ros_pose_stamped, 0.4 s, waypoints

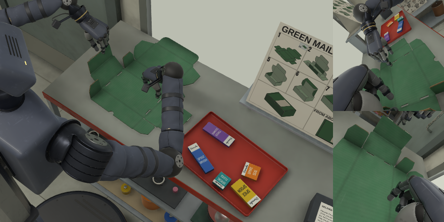R 545 -60 59, 0 0 -100, 28 96 0, 35, tips 15 12 124, 15 82 126, 6 43 74, -10 40 66, -22 39 59. L 529 171 148, 2 -12 -99, -10 99 -12, 7, tips 15 -29 124, 16 -59 126, 6 -44 65, -10 -42 57, -22 -41 53. Base. Camera -230 -676 1370, 46 32 -83, 58 -81 1
right_pose: {position: {x: 0.5448, y: -0.0602, z: 0.0590}, orientation: {x: 0.144, y: 0.990, z: 0.000, w: 0.001}}
right_gripper: {position: 0.0355}
right_thumb: {thumb_x: 0.0150, thumb_y: 0.0119, thumb_z: 0.1242}
right_index: {index_x: 0.0148, index_y: 0.0816, index_z: 0.1255}
right_middle: {middle_x: 0.0065, middle_y: 0.0432, middle_z: 0.0737}
right_ring: {ring_x: -0.0100, ring_y: 0.0403, ring_z: 0.0658}
right_little: {little_x: -0.0216, little_y: 0.0387, little_z: 0.0592}
left_pose: {position: {x: 0.5294, y: 0.1714, z: 0.1478}, orientation: {x: -0.053, y: 0.997, z: -0.058, w: 0.006}}
left_gripper: {position: 0.0071}
left_thumb: {thumb_x: 0.0145, thumb_y: -0.0291, thumb_z: 0.1239}
left_index: {index_x: 0.0157, index_y: -0.0585, index_z: 0.1264}
left_middle: {middle_x: 0.0063, middle_y: -0.0438, middle_z: 0.0654}
left_ring: {ring_x: -0.0101, ring_y: -0.0417, ring_z: 0.0571}
left_little: {little_x: -0.0221, little_y: -0.0409, little_z: 0.0528}
base: {forward: 0.0000, left: 0.0000, turn_left: 0.000}

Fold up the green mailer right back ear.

right_pose: {position: {x: 0.5519, y: -0.1043, z: 0.0790}, orientation: {x: 0.288, y: 0.958, z: 0.001, w: 0.000}}
right_gripper: {position: 0.0444}
right_thumb: {thumb_x: 0.0149, thumb_y: 0.0058, thumb_z: 0.1242}
right_index: {index_x: 0.0148, index_y: 0.0879, index_z: 0.1254}
right_middle: {middle_x: 0.0065, middle_y: 0.0433, middle_z: 0.0734}
right_ring: {ring_x: -0.0100, ring_y: 0.0404, ring_z: 0.0662}
right_little: {little_x: -0.0212, little_y: 0.0391, little_z: 0.0589}
left_pose: {position: {x: 0.5156, y: 0.0877, z: 0.1378}, orientation: {x: -0.024, y: 1.000, z: -0.011, w: 0.002}}
left_gripper: {position: 0.0347}
left_thumb: {thumb_x: 0.0150, thumb_y: -0.0120, thumb_z: 0.1247}
left_index: {index_x: 0.0150, index_y: -0.0800, index_z: 0.1255}
left_middle: {middle_x: 0.0063, middle_y: -0.0437, middle_z: 0.0701}
left_ring: {ring_x: -0.0101, ring_y: -0.0401, ring_z: 0.0621}
left_little: {little_x: -0.0213, little_y: -0.0394, little_z: 0.0588}
